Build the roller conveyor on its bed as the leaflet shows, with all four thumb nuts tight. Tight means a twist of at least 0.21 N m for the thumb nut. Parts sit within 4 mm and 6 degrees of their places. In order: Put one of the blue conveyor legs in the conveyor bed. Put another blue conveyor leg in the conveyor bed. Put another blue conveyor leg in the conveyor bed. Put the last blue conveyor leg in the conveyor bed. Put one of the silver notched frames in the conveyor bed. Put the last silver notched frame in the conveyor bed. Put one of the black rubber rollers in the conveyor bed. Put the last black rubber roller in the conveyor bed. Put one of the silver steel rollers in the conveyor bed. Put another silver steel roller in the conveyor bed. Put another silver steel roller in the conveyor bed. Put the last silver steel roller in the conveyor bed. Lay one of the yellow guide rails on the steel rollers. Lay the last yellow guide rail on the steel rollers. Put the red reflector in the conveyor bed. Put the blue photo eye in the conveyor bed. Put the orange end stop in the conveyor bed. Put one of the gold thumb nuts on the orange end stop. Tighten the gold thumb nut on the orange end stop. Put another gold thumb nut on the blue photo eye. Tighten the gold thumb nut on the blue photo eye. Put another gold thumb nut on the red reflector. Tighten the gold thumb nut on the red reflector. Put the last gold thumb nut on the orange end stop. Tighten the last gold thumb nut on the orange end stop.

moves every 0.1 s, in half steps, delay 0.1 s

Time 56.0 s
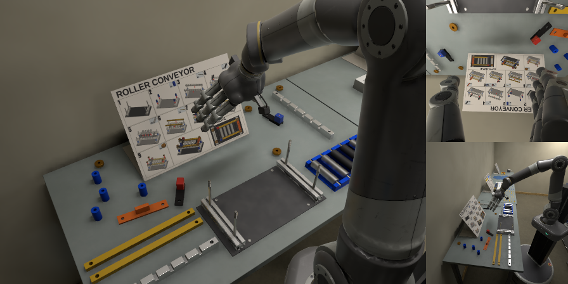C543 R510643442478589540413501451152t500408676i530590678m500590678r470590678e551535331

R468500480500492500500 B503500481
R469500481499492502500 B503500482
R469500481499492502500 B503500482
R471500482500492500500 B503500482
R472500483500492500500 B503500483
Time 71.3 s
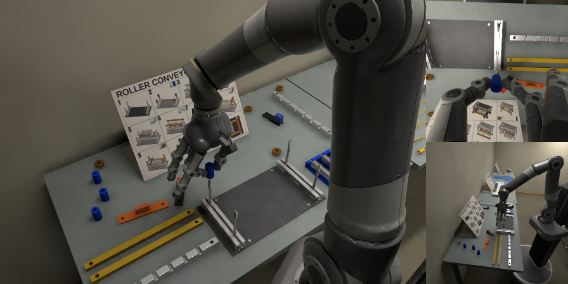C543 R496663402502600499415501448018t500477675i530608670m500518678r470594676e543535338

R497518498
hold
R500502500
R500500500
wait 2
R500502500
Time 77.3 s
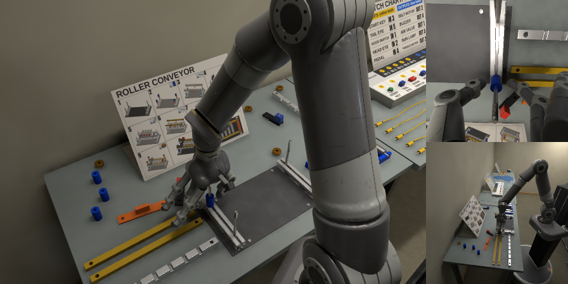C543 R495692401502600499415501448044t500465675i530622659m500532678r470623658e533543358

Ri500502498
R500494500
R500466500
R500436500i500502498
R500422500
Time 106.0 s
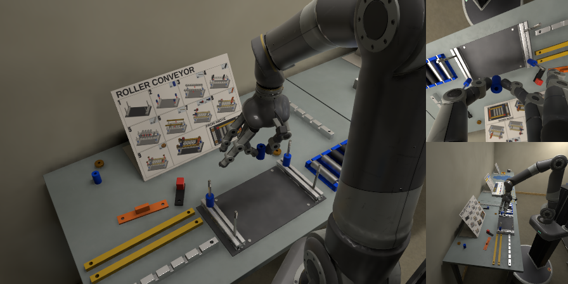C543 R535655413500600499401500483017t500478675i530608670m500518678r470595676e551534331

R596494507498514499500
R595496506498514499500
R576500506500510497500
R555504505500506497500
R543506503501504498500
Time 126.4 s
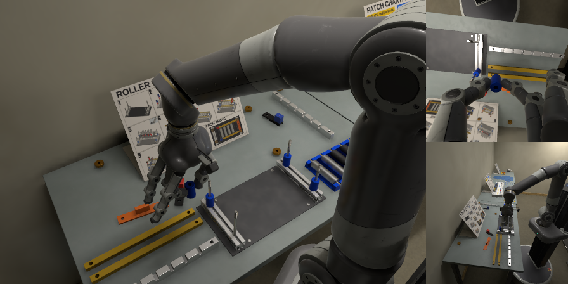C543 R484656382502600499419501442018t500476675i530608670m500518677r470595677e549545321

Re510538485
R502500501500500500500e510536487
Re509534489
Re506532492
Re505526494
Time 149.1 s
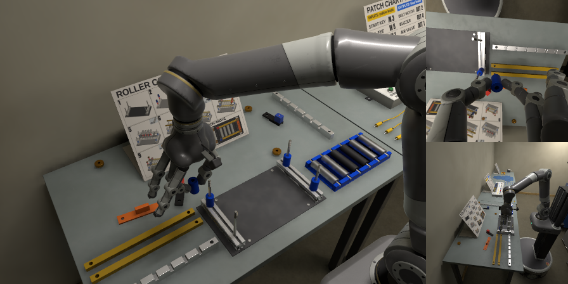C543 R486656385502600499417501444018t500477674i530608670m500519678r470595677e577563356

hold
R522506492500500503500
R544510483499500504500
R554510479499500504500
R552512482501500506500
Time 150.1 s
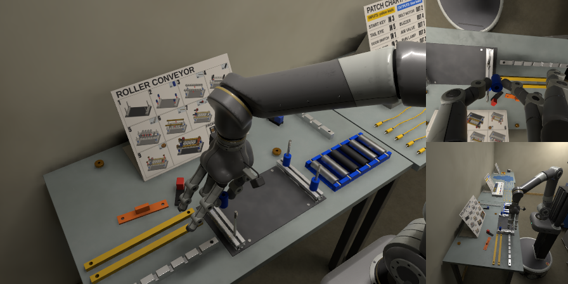C543 R507662377494600499417494444018t500477674i530608670m500519678r470595677e595558336

R519508495
R513508500
R514508498t500507498m500486494
R515508497
R512506497
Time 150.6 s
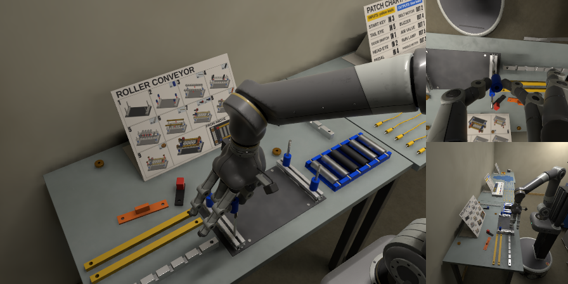C543 R512664376494600499417494444018t500477675i530608670m500518677r470595677e597558333

R508504499
R503502500
hold
hold
R500502500
R499504502
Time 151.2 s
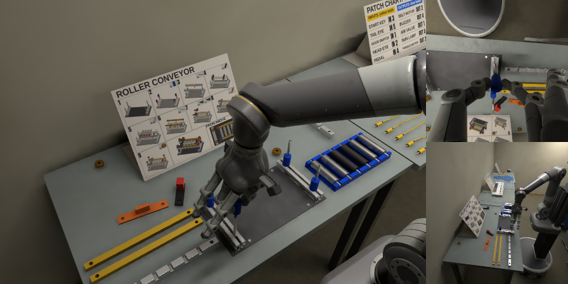C543 R513665376494600499417494444018t500477675i530608670m500518677r470595677e597558333

R497506500
R498506499
R501506498
R500506500
R500506500
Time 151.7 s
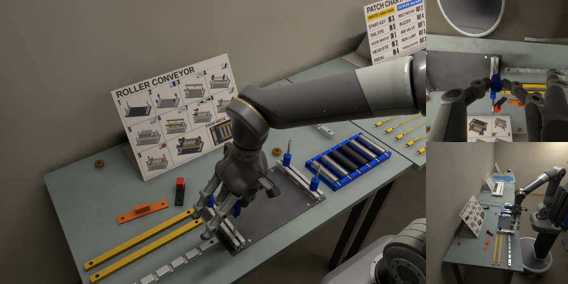C543 R512667376494600499417494444018t500477675i530608670m500518677r470595677e597558334

R500506500
hold
hold
hold
R500506500
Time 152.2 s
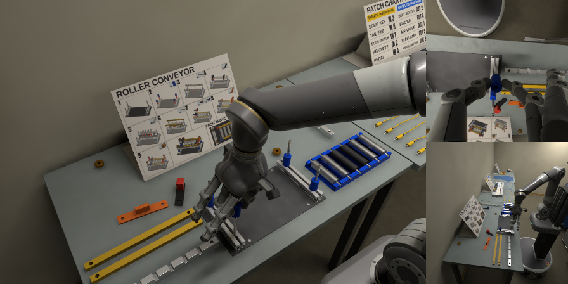C543 R512668376494600499417494444018t500477675i530608670m500518677r470595677e597558334

R500512500
R500516500
R501516498
R501514498499500502500
R500514500
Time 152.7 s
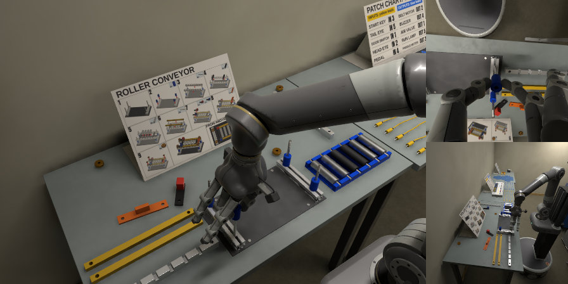C543 R512671376494600499417494444018t500477675i530608670m500518677r470595677e595558336

R500520500
R498526499
R500526500
R502524501
R500524500
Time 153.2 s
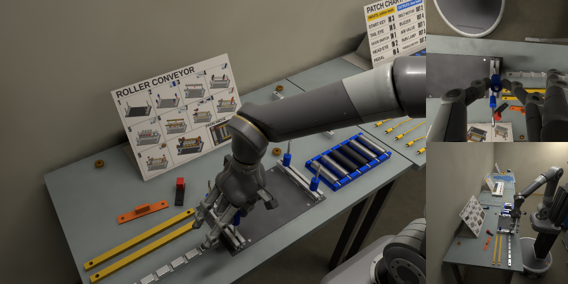C543 R512677376494600498417494444018t500477675i530608670m500518677r470595677e593558339

R500526500
R500526500
R501526498
R501526498
R500526500
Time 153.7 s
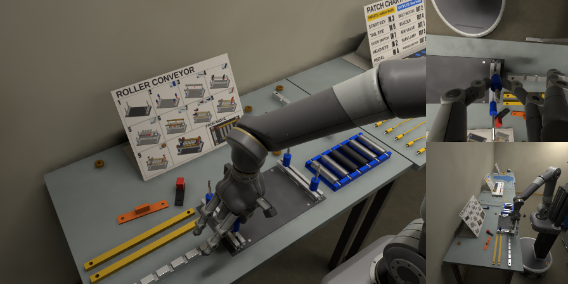C543 R512685376494600498417494444018t500477675i530608670m500518677r470595677e590559343

R500526500
R500526500
R499518502
R500510500
R500506500
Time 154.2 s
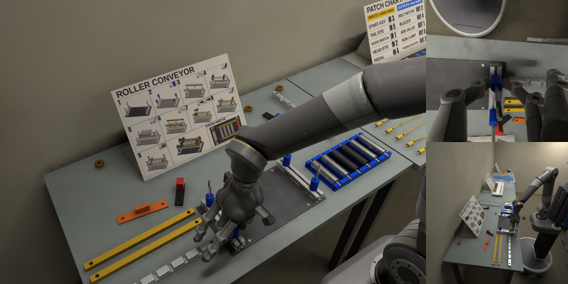C543 R512691376494600498417494444018t500477675i530608670m500518677r470595677e587560346

R500506500
hold
Rt500506499m500490497
Rt500502499m500497499
Rt500499500m500501500
Rt500498500m500502500
Rt500496500m500503500
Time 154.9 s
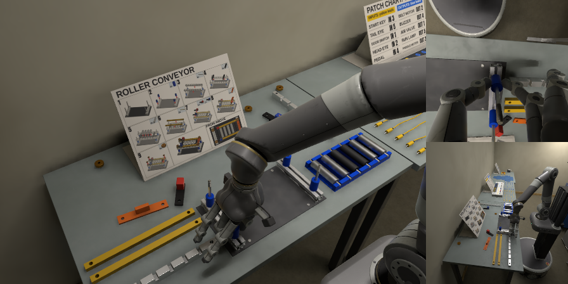C543 R512692376493600498417494444021t500476675i530608670m500520678r470595677e587560347

Rt500495500m500504500
Rt500490500i500508494m500511500r500514492
Rt500493501r500517491
Rt500495501i500509493r500517490
Ri500510492r500514490
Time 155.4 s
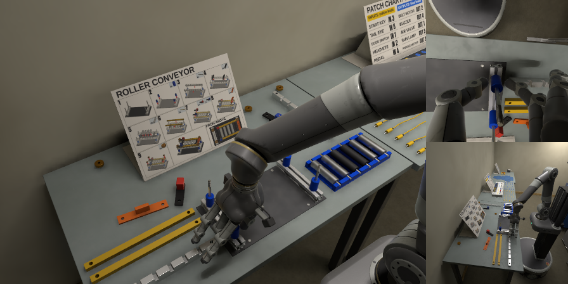C543 R512692376493600498417494444040t500467675i530615665m500530678r470610669e587560347

Rt500498500i500508493r500511491
Ri500506495r500511490
Rt500499500
Ri500504497r500505496
Ri500502498r500503497
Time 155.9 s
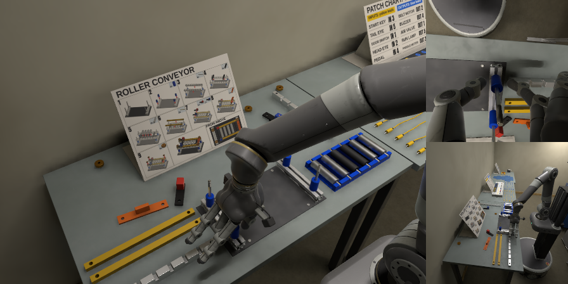C543 R512692376493600498417494444043t500465676i530624658m500532678r470619662e587560347

R500494500
R500466500r500505496
R500436500i500502498r500505496
R501422498
R498422499i500503497r500504497
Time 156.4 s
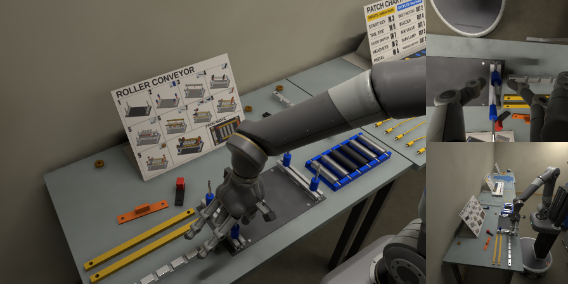C543 R512682376493600499417493444043t500465676i530623659m500532678r470622659e593558339

R497424500
R500430500
R500458500
R500486500
hold
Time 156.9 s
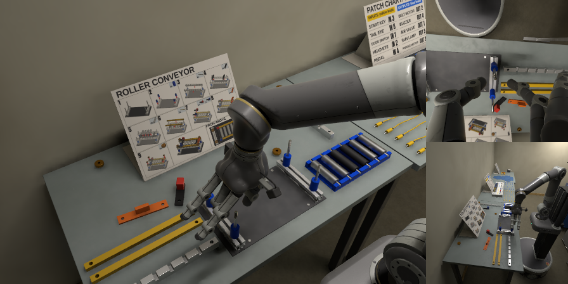C543 R512666376493600499417493444043t500465676i530622659m500532678r470624658e597558333

hold
Rm500501501
Rt500491503i500499501m500509503r500496503
Rt500473506i500490507m500527505r500486510
Rt500454504i500478515m500539503r500481514
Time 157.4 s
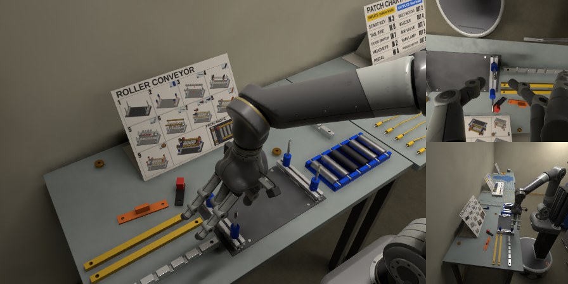C543 R512666376493600498417494444063t500457679i530619662m500543681r470616665e597558333

Rt500452498i500472516m500547497r500477513
Rt500466494i500479511m500533495r500487506
Rt500482494m500519496r500494502
Rt500491497r500502498
Rt500496498m500502499r500505496
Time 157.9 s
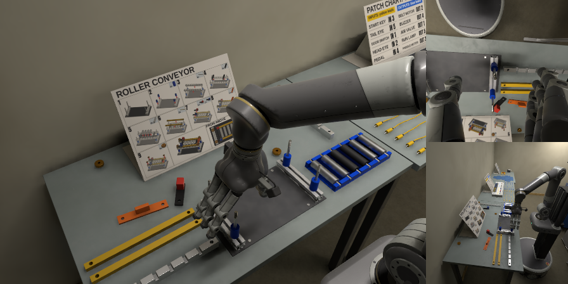C543 R512666376493600498417494444152t500409677i530592678m500591678r470589681e597558333

R496500499500502500500t500503499i500495500m500496499r500498497
R483500492500514497500t500512499i500487500m500488499r500490497
R470500487501528496500i500488500m500488500
R464500484501534496500t500510500i500489500m500488500r500494498
R462500483498532496500t500508500i500489500m500488500r500491499
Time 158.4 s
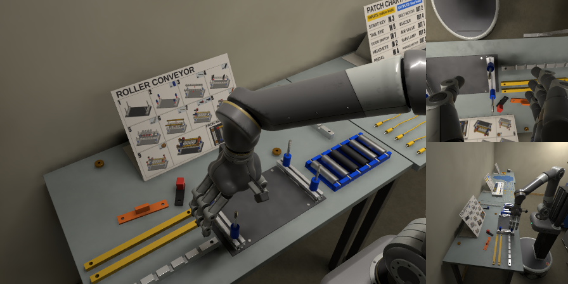C543 R506666373496600500409496460134t500420676i530577678m500577678r470578679e594558337

R464500484498532496500t500507500i500489500m500488500r500489500
R462500483500534497500t500506500i500489500m500488500r500489500
R462500483500534497500t500507500i500489500m500488500r500489500
R464500482498532496500t500507500i500489500m500488500r500489500
R464502482498532496500t500508499i500488500m500488500r500489500
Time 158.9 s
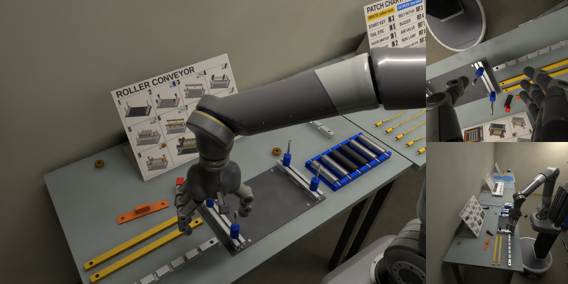C543 R496666368500600499400500491105t500430677i530560678m500558678r470561678e585560345

R465502483500532497500t500509499i500488500m500488500r500489500
R467508484500532500500t500510500i500488500m500488500r500489500
R467514484500534500500t500510500i500488500m500488500r500488500
R470516484500534500500t500511500i500488500m500489500r500488500
R470516484499534502500t500511500i500495500m500495500r500488500
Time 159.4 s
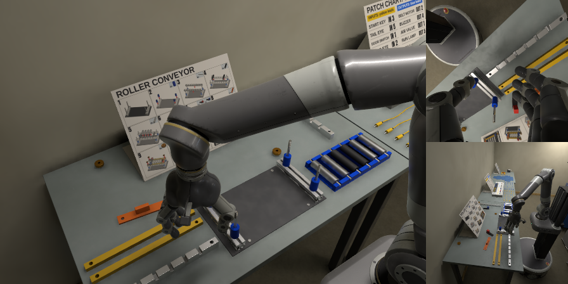C543 R486669364502600499403502523074t500443676i530542678m500540678r470544678e576562351

R470516484500534503500t500511500i500495500m500496500r500495500
R468516483502534501500t500512500i500496500r500495500
R468516483500534500500t500512500
R468516483499534502500t500501500m500498500
R470516484500534503500t500503499i500497499m500497499r500497499
